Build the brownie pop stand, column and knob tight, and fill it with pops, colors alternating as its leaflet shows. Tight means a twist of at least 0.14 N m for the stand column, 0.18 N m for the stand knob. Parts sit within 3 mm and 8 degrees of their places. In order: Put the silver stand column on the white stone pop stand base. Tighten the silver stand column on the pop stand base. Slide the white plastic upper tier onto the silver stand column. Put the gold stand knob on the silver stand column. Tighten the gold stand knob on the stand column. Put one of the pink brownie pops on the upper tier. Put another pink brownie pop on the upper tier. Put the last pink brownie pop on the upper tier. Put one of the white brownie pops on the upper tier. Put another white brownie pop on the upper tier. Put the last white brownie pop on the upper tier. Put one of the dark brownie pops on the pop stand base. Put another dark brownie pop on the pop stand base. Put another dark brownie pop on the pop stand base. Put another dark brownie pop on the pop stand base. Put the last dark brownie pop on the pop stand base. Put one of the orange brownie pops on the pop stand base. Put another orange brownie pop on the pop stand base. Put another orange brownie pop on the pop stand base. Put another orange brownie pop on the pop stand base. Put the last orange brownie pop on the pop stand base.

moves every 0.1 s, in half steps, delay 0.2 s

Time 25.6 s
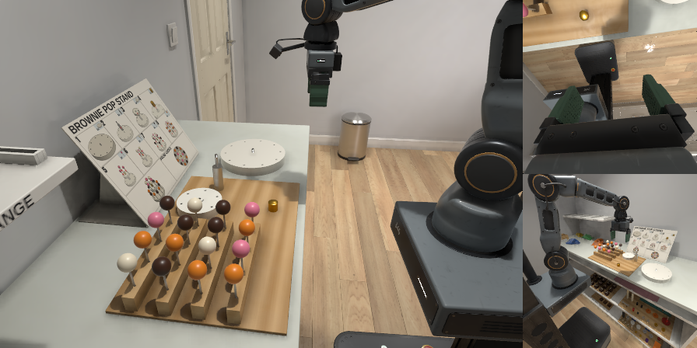C530 R533560446501600500509500600094e597494394

hold
R500494500
R500480500e500482500
R500462500e500464500
R500450500e500454500
R500450500e500456500
R500452500e500456500
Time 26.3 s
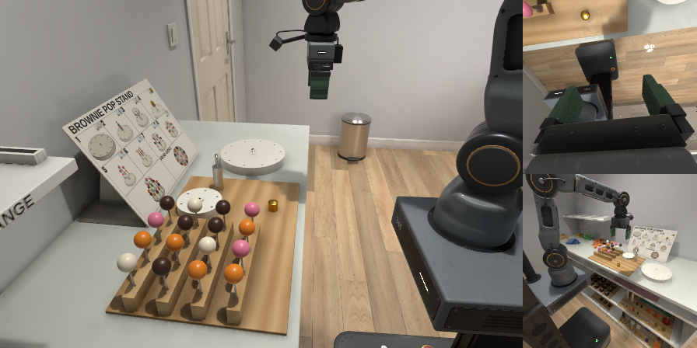C530 R533553446501600500509500600094e597488394

R500458500e500456500
R500472500e499458501
hold
hold
hold
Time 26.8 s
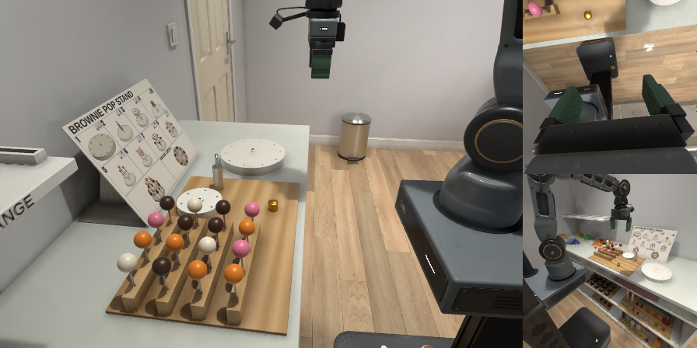C530 R533545446501600500509500600094e597478394

R500496500
hold
B499500500
B491500500
B479500500
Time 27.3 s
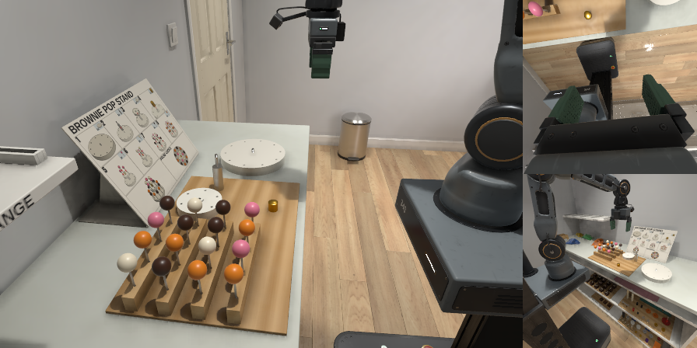C530 R533545446501600500509500600094e597478394

B466500500
B455500500
B445500500
B439500500
B435500500
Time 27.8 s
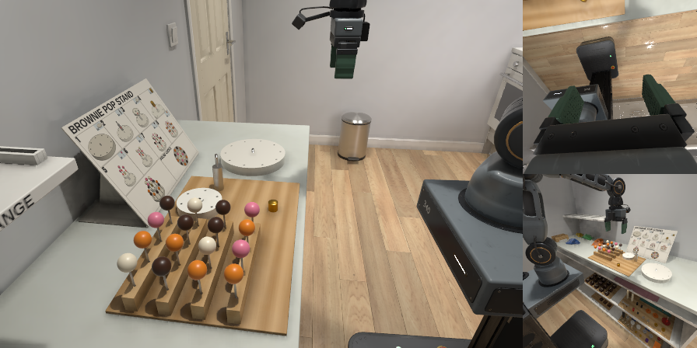C530 R551545445501600500509500600094e616478393

B434500500
B436500500
B441500500
B449500500
B459500500
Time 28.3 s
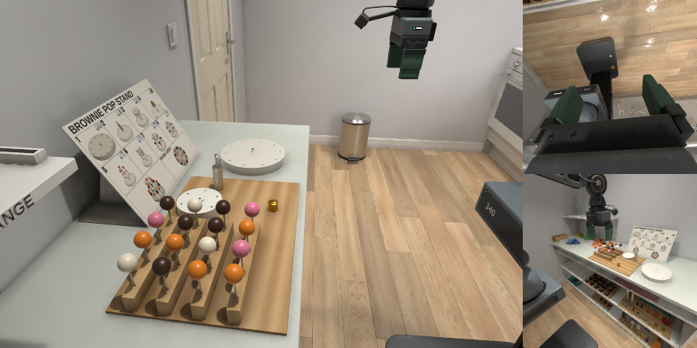C530 R584545442501600500509500600094e648478390

B471500500
B485500500
B497500497
B504500489
B508500477
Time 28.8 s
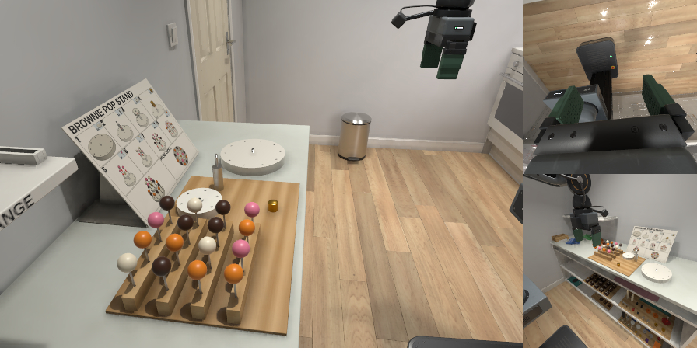C530 R597545441501600500509500600094e661478389

R501500501 B512500465
R500500503 B515499454
B518499445
B521499437
B524499431
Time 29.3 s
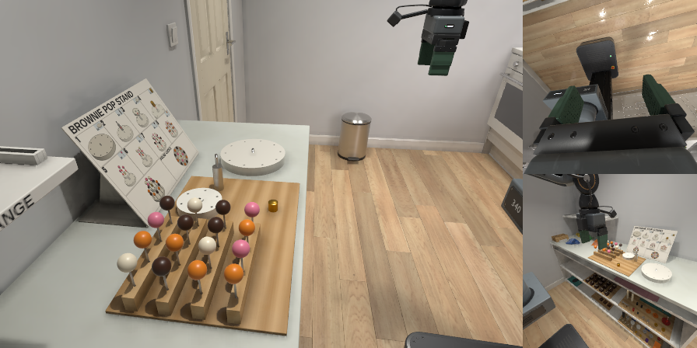C530 R600545453501600500522500598094e656478393

B526498424
R501500501 B527498419
B528498418
B528498418
B528498418
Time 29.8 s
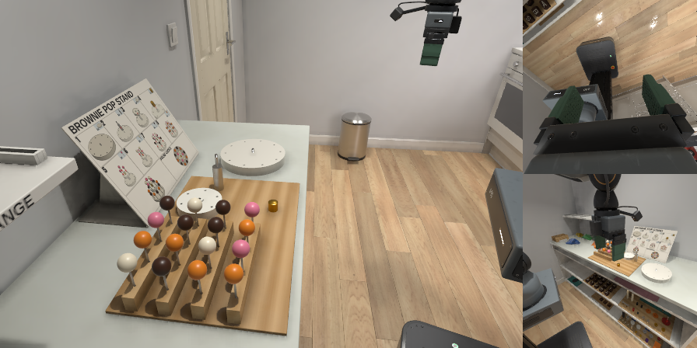C530 R610545477501600499548500588094e648478403

B526498420
B525498425
R500500500 B523498431
B521498439
B518499448
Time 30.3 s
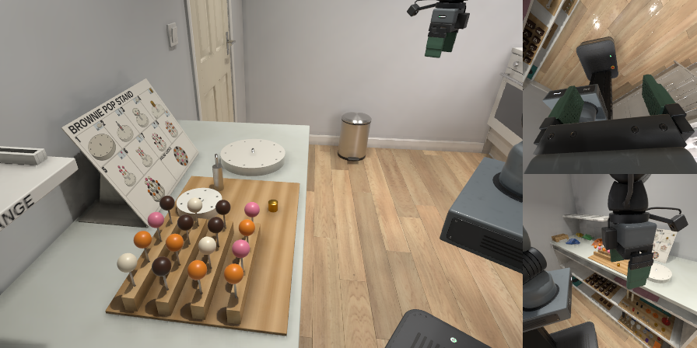C530 R626545497500600499570500571094e642478416

B515499458
R499500499 B511499468
B508499478
B504500490
R499498499 B503500502
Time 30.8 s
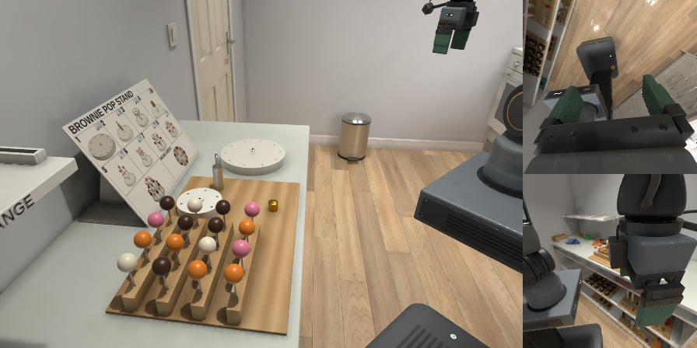C530 R636545506500600499580500560094e641478423

B507500514
B514500527
R496502504 B520500539
B526501550
B531501561
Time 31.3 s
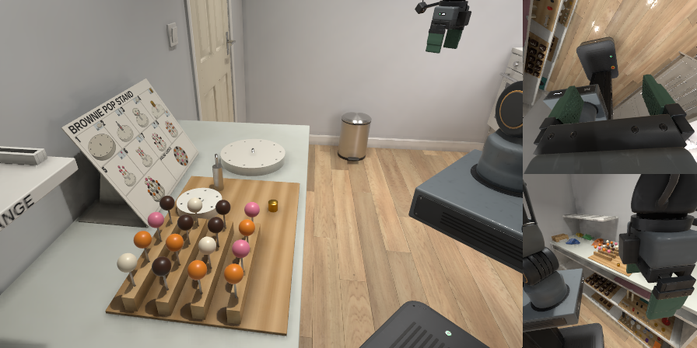C530 R627545509500600499576500565094e636478426

B536502569
R497500500 B539503575
B542503580
B544503582
B545504584
